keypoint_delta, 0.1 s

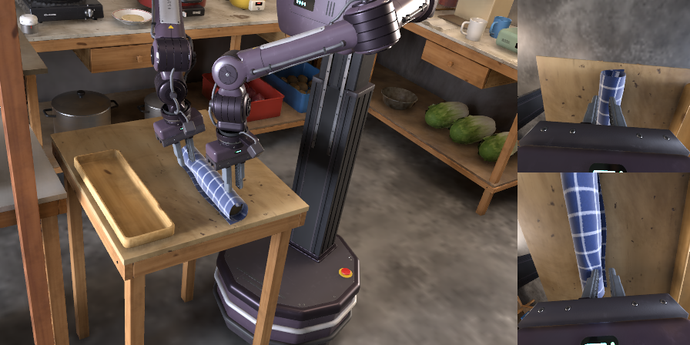R -92 723 1167, 20 97 12, -83 24 -51, 18. L 29 706 1048, 12 99 7, -84 14 -52, 18. Camera 774, 7 54 84, 99 -12 0

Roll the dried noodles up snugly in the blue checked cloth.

R500501500501500500501500500 L504504502500500500500500500
